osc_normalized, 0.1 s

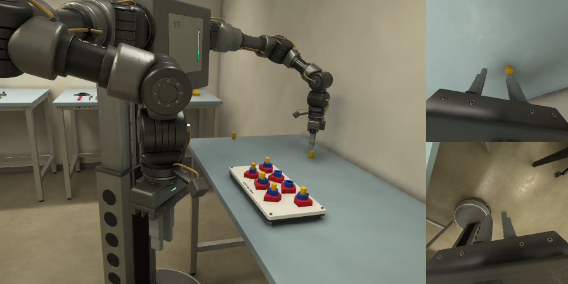R 344 -477 1006, 0 0 -100, -4 -100 0, 20. L 499 519 927, 0 -1 -100, -1 100 -1, 43. Base. Camera 614 -898 1357, -37 88 -31, 91 40 4

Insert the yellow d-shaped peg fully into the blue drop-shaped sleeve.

[0.000, 0.000, 0.000, 0.000, 0.000, 0.000, 0.63, 0.006, 0.051, -0.024, -0.004, 0.001, 0.027, 0.21, 0.000, 0.000, 0.000]
